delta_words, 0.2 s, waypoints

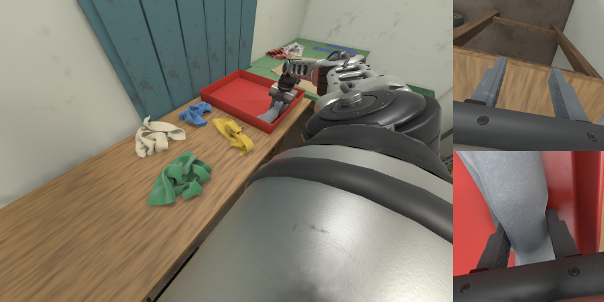R 251 455 649, -5 100 5, 77 7 -63, 40. L -583 337 -72, 0 100 0, -77 0 64, 50. Base. Head -50 50. Camera 1278, 0 77 64, 100 0 0

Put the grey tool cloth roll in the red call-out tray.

R right 0 tipaway 0 close 1 L away 1 tipaway 0 B500500500
